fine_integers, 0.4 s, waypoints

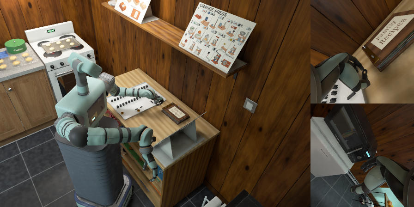R 533 -297 398, -16 -25 -95, 82 -57 1, 55, tips 13 6 105, 18 73 105, 4 74 106. L 312 580 59, 2 4 -100, -51 -86 -5, 5, tips 14 -25 90, 16 -50 92, 5 -36 59. Base. Camera 742 -889 1391, -23 72 -65, 94 33 3
53256,-29684,39811,26293,13772,-3929,5474,1293,596,10454,1757,7310,10549,379,7351,10562,31158,57956,5939,-29834,8248,-109,547,1420,-2495,9050,1567,-4956,9229,528,-3648,5863,0,0,0

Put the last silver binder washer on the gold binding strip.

53252,-29704,39803,26303,13777,-3925,5492,1290,580,10452,1755,7327,10548,381,7366,10565,34440,58333,6857,-29811,8251,-129,332,1431,-2579,9052,1602,-4686,9109,523,-3648,5896,12,-11,-3
